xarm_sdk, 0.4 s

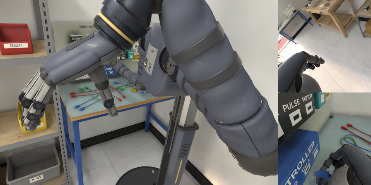R 152 -740 70, 20 -59 -79, -95 -33 0, 3, tips 17 34 123, 18 60 124, 6 45 62, -10 43 56, -22 42 51. L 389 469 492, 0 0 -100, -100 0 0, 96, tips 15 12 123, 21 -106 124, 4 -106 125, -13 -107 122, -28 -104 102. Base. Camera 360 731 666, -24 -86 -46, -97 22 9
right.set_servo_cartesian([151.9, -739.5, 69.8, 179.8, -38.3, -70.8])
right.set_gripper_position(28)
right.move_thumb(16.8, 34.1, 122.8)
right.move_index(17.6, 59.7, 124.0)
right.move_middle(6.4, 44.9, 62.3)
right.move_ring(-9.9, 43.5, 55.6)
right.move_little(-21.7, 41.6, 51.1)
left.set_servo_cartesian([389.5, 468.8, 492.1, 180.0, 0.0, -90.0])
left.set_gripper_position(850)
left.move_thumb(15.0, 12.0, 123.1)
left.move_index(21.1, -105.6, 124.2)
left.move_middle(4.0, -106.2, 125.3)
left.move_ring(-12.6, -106.9, 121.5)
left.move_little(-28.1, -104.4, 102.2)
base.move(0.0, 0.0, 0.0)

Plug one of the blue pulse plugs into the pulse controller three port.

right.set_servo_cartesian([153.0, -744.2, 69.4, 179.8, -38.3, -71.1])
right.set_gripper_position(0)
right.move_thumb(16.7, 45.9, 118.9)
right.move_index(17.8, 46.5, 118.7)
right.move_middle(6.4, 45.9, 61.3)
right.move_ring(-10.0, 43.8, 55.4)
right.move_little(-21.7, 42.6, 50.1)
left.set_servo_cartesian([388.8, 470.4, 491.6, 180.0, 0.0, -90.0])
